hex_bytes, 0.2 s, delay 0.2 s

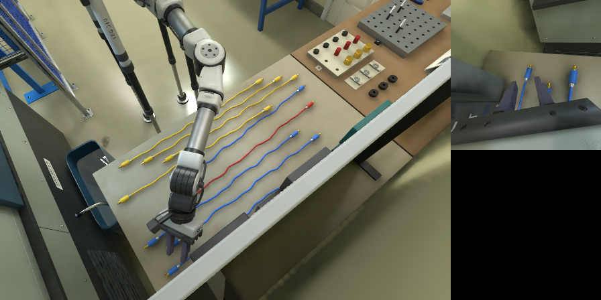R -137 715 25, -16 69 -70, -89 21 41, 36. Base. Camera 769, -1 90 43, 100 1 0

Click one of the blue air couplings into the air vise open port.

7FD8238F280A7FE7F6ACE800800800
